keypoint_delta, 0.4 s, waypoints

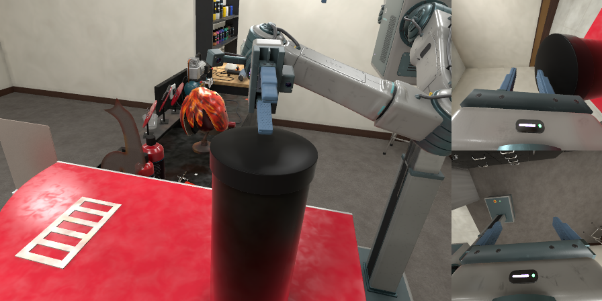R 486 33 1699, 0 100 0, 25 0 97, 110. L 64 151 412, -5 26 -97, 1 97 26, 44. Camera 566, 2 46 89, 100 -3 0

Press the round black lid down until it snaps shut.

R500500500500500500500500500 L499510500501462491501539511
